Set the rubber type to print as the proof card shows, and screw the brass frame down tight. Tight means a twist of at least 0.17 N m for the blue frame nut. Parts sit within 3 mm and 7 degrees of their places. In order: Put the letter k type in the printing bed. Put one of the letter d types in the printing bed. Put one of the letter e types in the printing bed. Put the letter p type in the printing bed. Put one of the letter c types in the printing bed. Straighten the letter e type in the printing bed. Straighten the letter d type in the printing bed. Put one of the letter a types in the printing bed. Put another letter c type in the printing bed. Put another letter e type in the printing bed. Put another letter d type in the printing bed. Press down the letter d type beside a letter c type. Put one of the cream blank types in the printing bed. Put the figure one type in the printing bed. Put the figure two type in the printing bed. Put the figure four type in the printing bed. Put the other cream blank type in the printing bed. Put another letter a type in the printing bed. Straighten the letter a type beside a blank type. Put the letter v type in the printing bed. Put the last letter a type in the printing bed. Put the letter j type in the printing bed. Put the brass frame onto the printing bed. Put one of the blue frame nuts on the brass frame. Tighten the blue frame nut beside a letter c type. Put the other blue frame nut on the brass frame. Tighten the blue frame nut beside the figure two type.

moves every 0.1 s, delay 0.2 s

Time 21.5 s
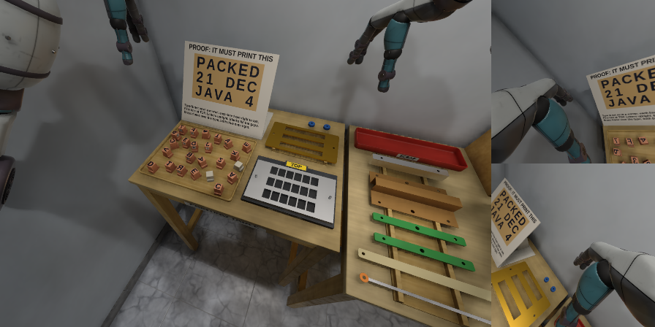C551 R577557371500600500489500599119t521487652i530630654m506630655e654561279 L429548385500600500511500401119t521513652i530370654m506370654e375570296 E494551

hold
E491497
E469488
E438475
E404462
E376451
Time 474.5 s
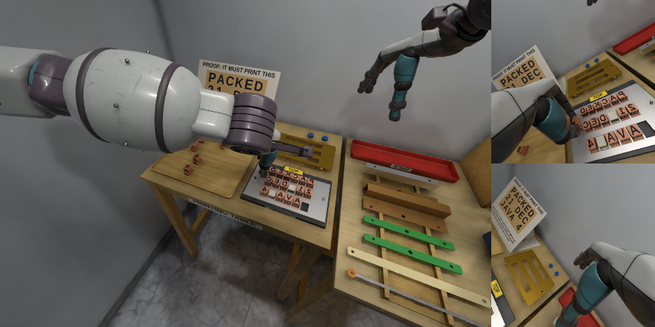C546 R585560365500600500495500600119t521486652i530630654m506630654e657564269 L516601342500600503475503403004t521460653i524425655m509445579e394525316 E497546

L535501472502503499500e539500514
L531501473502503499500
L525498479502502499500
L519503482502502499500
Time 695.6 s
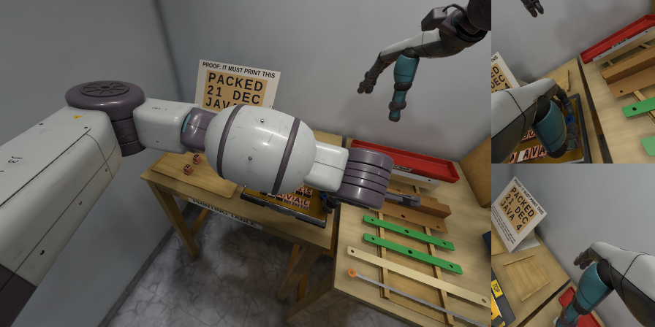C546 R585560365500600500495500600119t521486652i530630654m506630654e656564269 L555615327500600500481500402008t522463633i529425636m509445590e438550328 E497546

Lt495492498i503506498
Lt496491499i502506499
hold
Lt496499500i504498501
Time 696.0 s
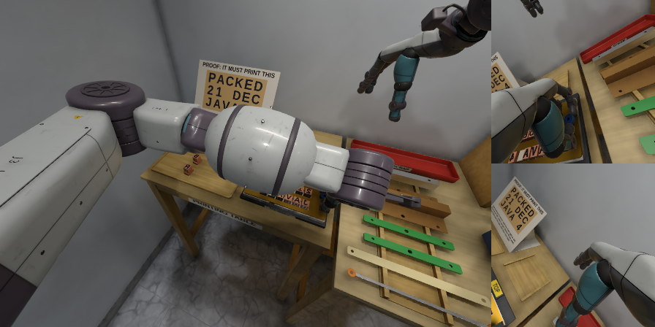C546 R585560365500600500495500600119t521486652i530630654m506630654e656564269 L556615327500600500481500402003t515461633i536430635m509445590e439550328 E497546

L499501503t495502499i504495500
Lt497503499i503494500
Lt503503499i498494500
Lt510503500i491494500
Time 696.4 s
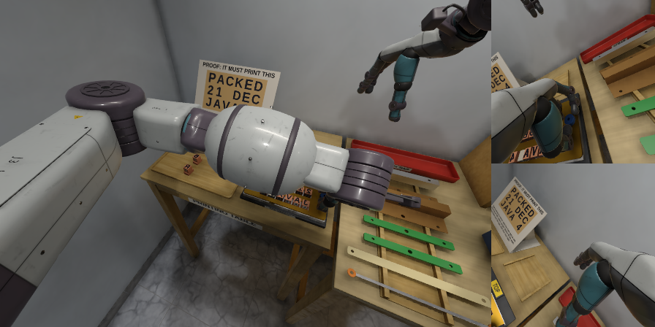C546 R585560365500600500495500600119t521486652i530630654m506630654e656564269 L555615327499600500481500402005t510462633i540428635m509445590e438550328 E497546

Lt514503500i488495500
Li490498500
Lt506499499i495502499
Lt502496499i498506499
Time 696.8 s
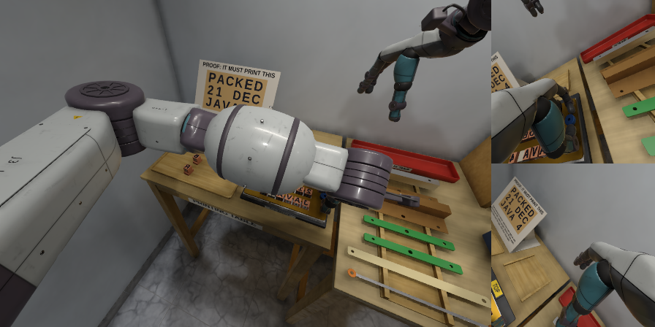C546 R585560365500600500495500600119t521486652i530630654m506630654e656564269 L555616327500600500481500402012t521466633i530421635m509445590e438550328 E497546

Lt501494499i500507499
Lt500494499i501506499
Lt499495499i502505499
Lt497495499i503505499
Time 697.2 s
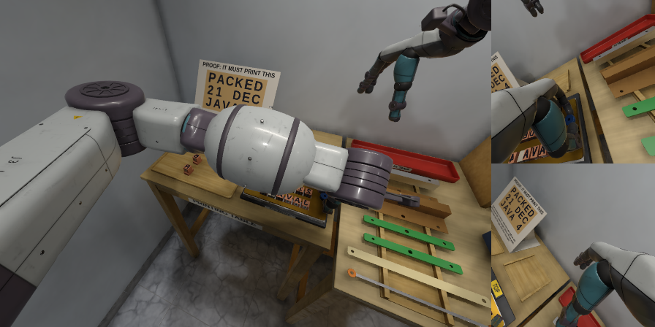C546 R585560365500600500495500600119t521486652i530630654m506630654e657564269 L555616327500600500481500402009t524464633i527424635m509445590e438550328 E497546

Lt496494498i504505498
Lt495493498i504506498
Lt495493498i504506498
Lt496492499i504506499
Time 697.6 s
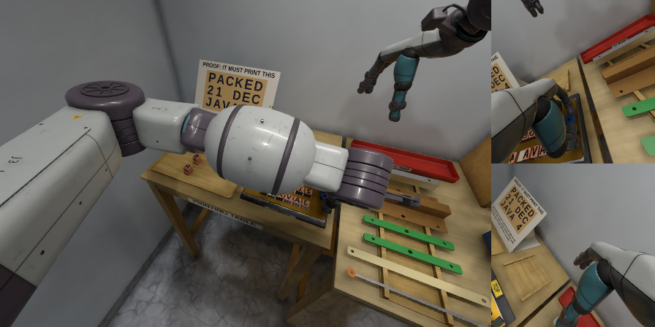C546 R585560365500600500495500600119t521486652i530630654m506630654e656564269 L555615327500600500481500402007t520463633i531426635m509445590e438550328 E497546

Lt497492499i503506499
Lt498492499
Lt497498499i503499500
Lt496501499i504496500
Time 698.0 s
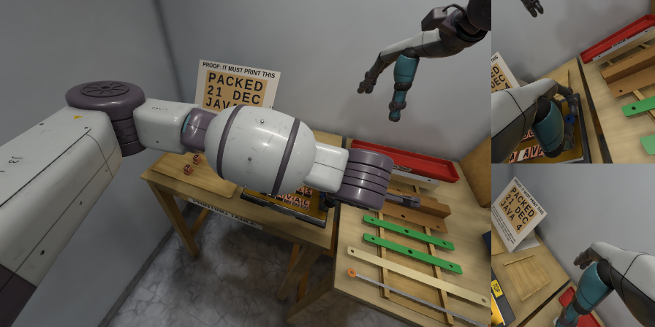C546 R585560365500600500495500600119t521486652i530630654m506630654e657564269 L555615327500600500481500402002t513460633i537430635m509445590e438550328 E497546

Lt497502499i504495500
Lt501503500i500495500
Lt507503500i493494500
Lt512504500i488494500
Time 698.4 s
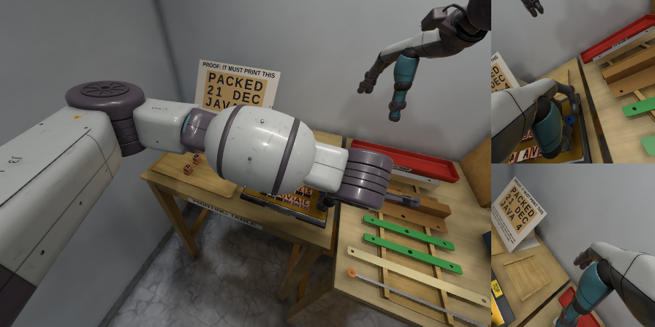C546 R585560365500600500495500600119t521486652i530630654m506630654e656564269 L555616327500600500481500402006t509462633i541426635m509445590e438550328 E497546

Lt513503500i489496500
Lt508500500i493500500
Lt504497499i498505499
Lt501494499i500508499
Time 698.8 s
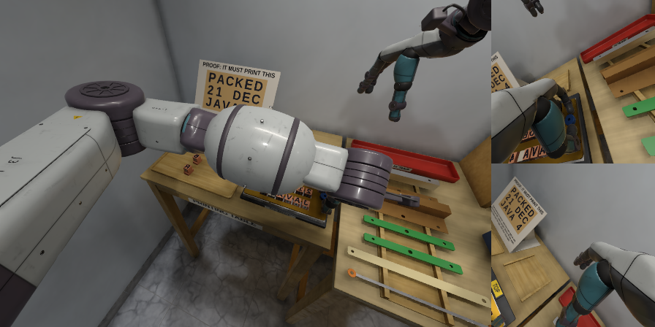C546 R585560365500600500495500600119t521486652i530630654m506630654e656564269 L555616327500600500481500402013t523466633i528420635m509445590e438550328 E497546

Lt499494499i500507499
Li501505499
Lt498495499
Lt497495498i504505498
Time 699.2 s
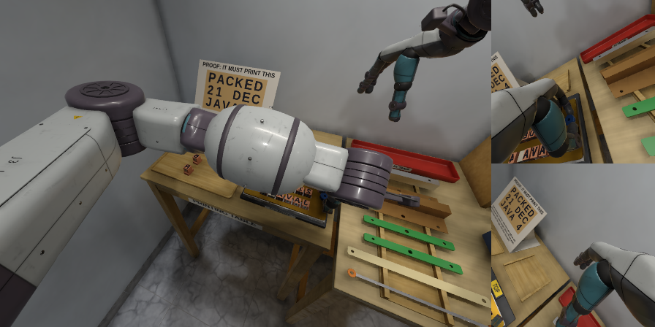C546 R585560365500600500495500600119t521486652i530630654m506630654e656564269 L555615327500600500481500402008t524463633i527425635m509445590e438550328 E497546

Lt495494498i504505498
Lt495493498i505506498
Lt495493499i504506499
Lt496492499i503506499
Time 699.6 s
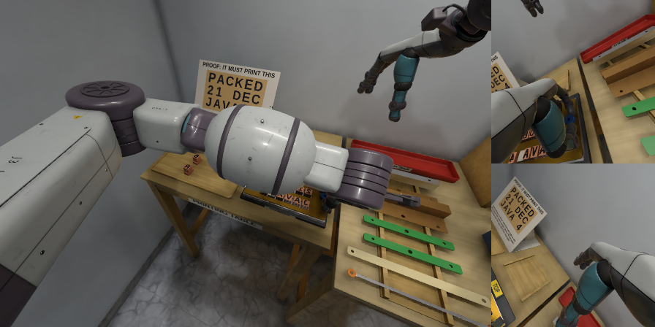C546 R585560365500600500495500600119t521486652i530630654m506630654e656564269 L555615327500600500481500402006t520462633i531426635m509445590e438550328 E497546

Lt497492499i502506499
Lt496497499i503501500
Lt496499499i504498500
L500501502t496501499i504495500
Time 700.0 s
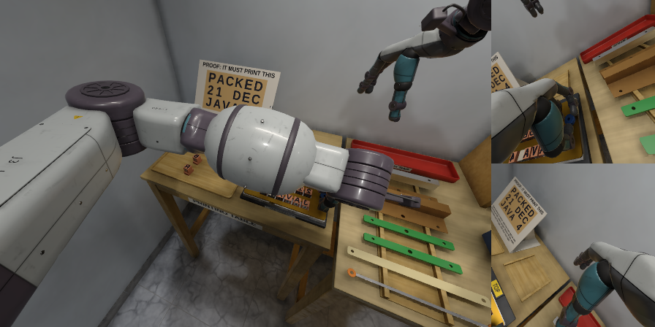C546 R585560365500600500495500600119t521486652i530630654m506630654e657564269 L555615327500600500481500402002t513460634i537431635m509445590e438550328 E497546

Lt499502499i502495500
Lt505503500i496494500
Lt511504500i490494500
Lt514504500i488495500
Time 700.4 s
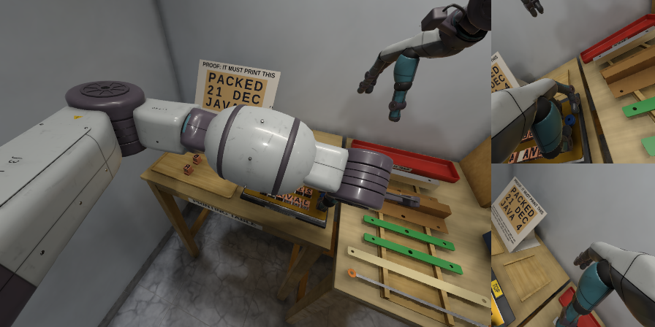C546 R585560365500600500495500600119t521486652i530630654m506630654e656564269 L555616327500600500481500402006t510462633i541425635m509445590e438550328 E497546

Lt510501500i491499500
Lt505498499i496503499
Lt502495499i499507499
Lt501494499i500507499
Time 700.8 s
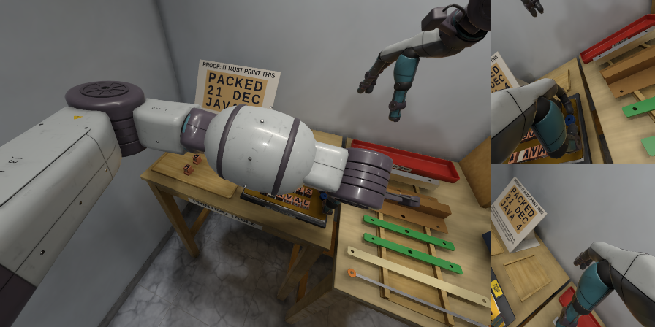C546 R585560365500600500495500600119t521486652i530630654m506630654e656564269 L555616327500600500481500402013t524466633i527421635m509445590e438550328 E497546

Lt499495499i500506499
Lt498495499i501505499
Lt497495499i503505499
Lt496494498i505505498
Lt495494498i505506498
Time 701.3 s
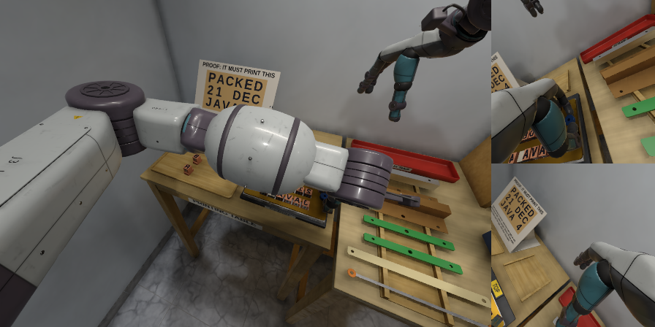C546 R585560365500600500495500600119t521486652i530630654m506630654e656564269 L555616327500600500481500402008t524463633i527425635m509445590e438550328 E497546

Lt495493498i505506498
Lt495492499i503506499
Lt496492499i502506499
Lt497492499i501505499
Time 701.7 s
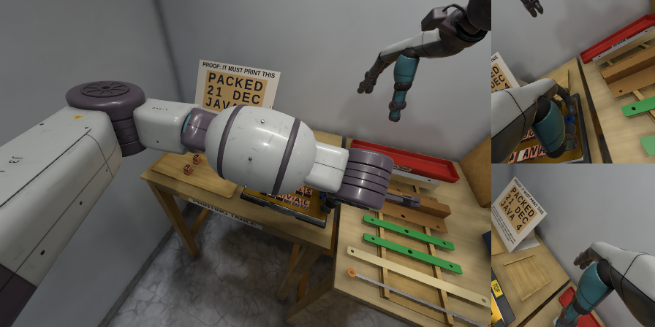C546 R585560365500600500495500600119t521486652i530630654m506630654e656564269 L555616327500600500481500402005t518462633i534428635m509445590e438550328 E497546

Lt496498499i503499500
Lt495501499i504495500
Lt497502499i504494500
Lt502503499i499494500
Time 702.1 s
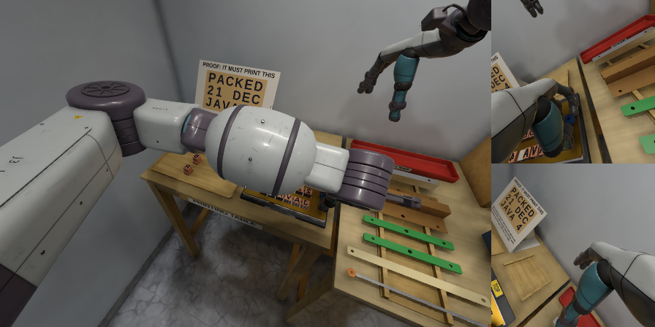C546 R585560365500600500495500600119t521486652i530630654m506630654e656564269 L556615327500600500481500402002t512460634i538431635m509445590e439550328 E497546

Lt509504500i493494500
Lt513504500i488495500
Lt512502500i489497500
Lt507499500i494501500
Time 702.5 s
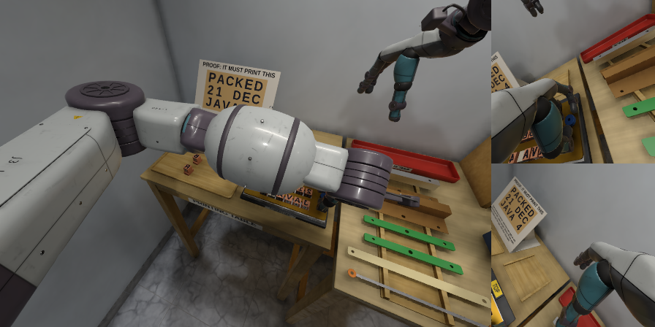C546 R585560365500600500495500600119t521486652i530630654m506630654e657564269 L555616327500600500481500402010t513464633i537423635m509445590e438550328 E497546

Lt503496499i498505499
Lt501494499i500508499
Lt500494499
Lt499495499i501505499
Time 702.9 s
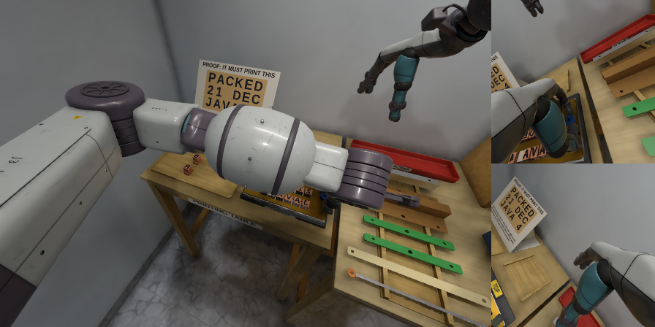C546 R585560365500600500495500600119t521486652i530630654m506630654e656564269 L555616327500600500481500402011t524465633i527422635m509445590e438550328 E497546

Lt498495498i503505498
Lt497494498i504506498
Lt495494499i504506498
Lt494493499i504506498
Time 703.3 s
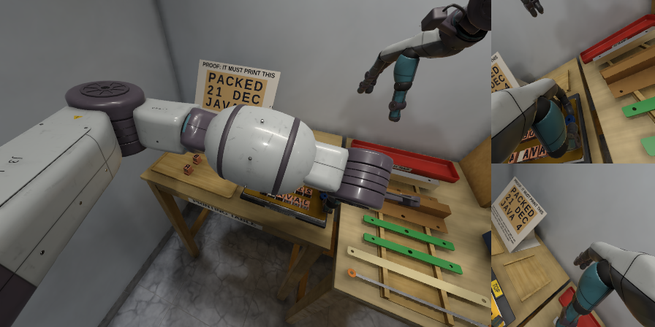C546 R585560365500600500495500600119t521486652i530630654m506630654e656564269 L555616327500600500481500402008t523463633i529425635m509445590e438550328 E497546

Lt495492499i504506499
Lt496491498i503506498
Lt497492498
Lt496497499i503500500
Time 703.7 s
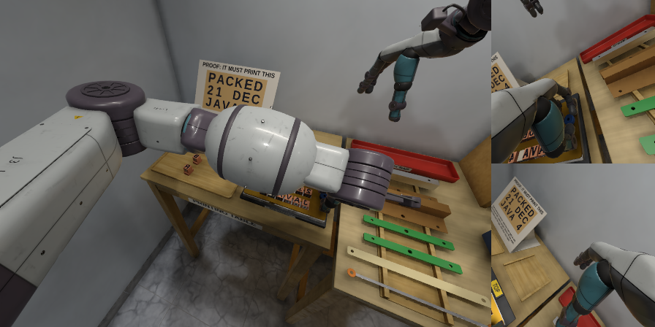C546 R585560365500600500495500600119t521486652i530630654m506630654e656564269 L556615327500600500481500402004t516461633i535429635m509445590e439550328 E497546

Lt495500500i504497501
Lt495501500i504495501
Lt500503499i501495500
Lt507503499i495494500
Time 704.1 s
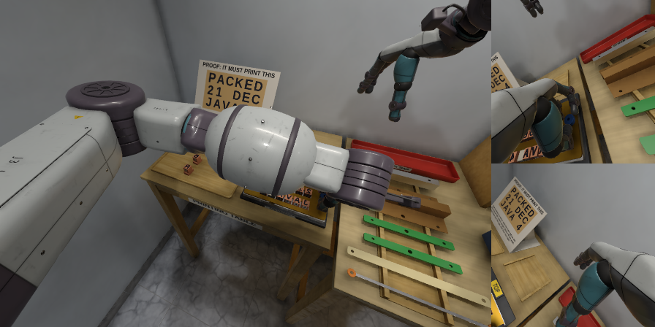C546 R585560365500600500495500600119t521486652i530630654m506630654e656564269 L555615327499600500481500402004t510461633i540429635m509445590e439550328 E497546

Lt512504500i489494500
Lt513503500i488496500
Lt509501500i492499500
Lt505497499i497504499
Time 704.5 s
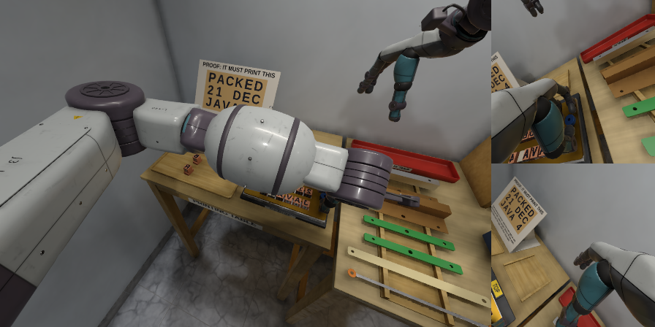C546 R585560365500600500495500600119t521486652i530630654m506630654e656564269 L555616327500600500481500402012t518465633i532421635m509445590e438550328 E497546

Lt501494499i499507499
Lt500494499i500507499
Lt499495499i501505499
Lt498495499i502505499
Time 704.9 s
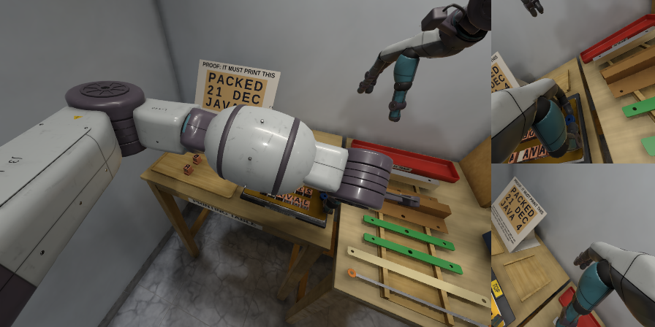C546 R585560365500600500495500600119t521486652i530630654m506630654e656564269 L555616327500600500481500402009t525464633i526424635m509445590e438550328 E497546

Lt497495498i504505498
Lt495494498i504505498
Lt495494498i505506498
Lt495493499i504506499
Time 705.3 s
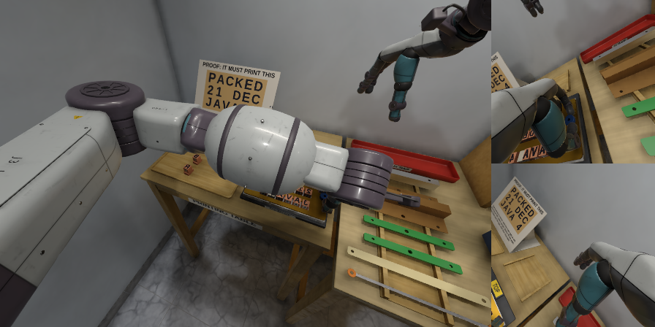C546 R585560365500600500495500600119t521486652i530630654m506630654e656564269 L555616327500600500481500402007t522463633i530425635m509445590e438550328 E497546

Lt496492499i503506499
Lt497492499i502505499
Lt498492498i501505498
Lt497499499i504498500
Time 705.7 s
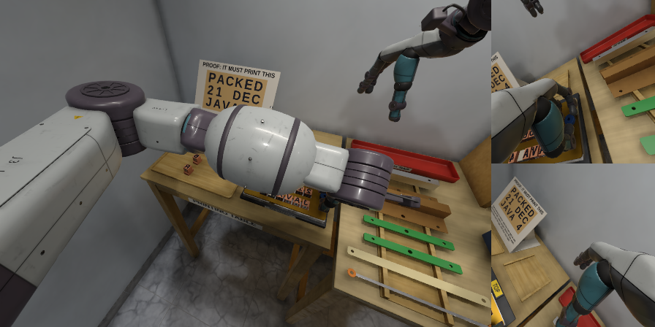C546 R585560365500600500495500600119t521486652i530630654m506630654e656564269 L555615327500600500481500402003t514461633i536430635m509445590e438550328 E497546

Lt495501499i504495500
Lt497503500i503494501
Lt503503500i497494501
Lt510504500i491494500
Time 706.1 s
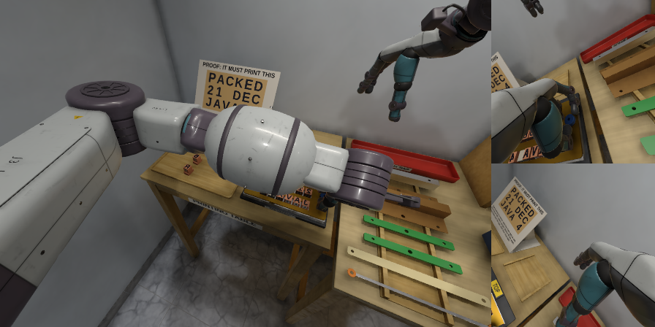C546 R585560365500600500495500600119t521486652i530630654m506630654e656564269 L555616327500600500481500402005t509461633i541427635m509445590e438550328 E497546

Lt514504500i488495500
Lt511502499i490498499
Lt506498499i495502499
Lt502495499i498506499
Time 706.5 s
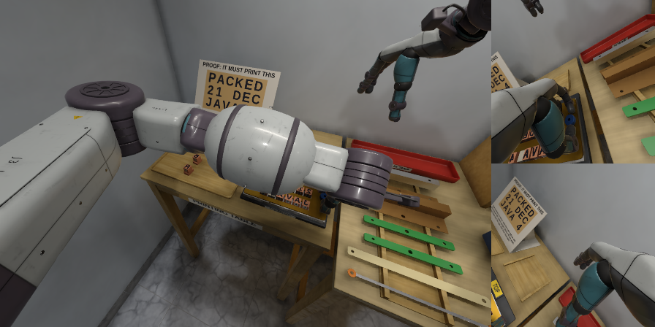C546 R585560365500600500495500600119t521486652i530630654m506630654e657564269 L555616327500600500481500402013t521466633i530420635m509445590e438550328 E497546

Lt501494499i500508499
Lt500495499i501506499
Lt499495499
Lt498495499i503505498
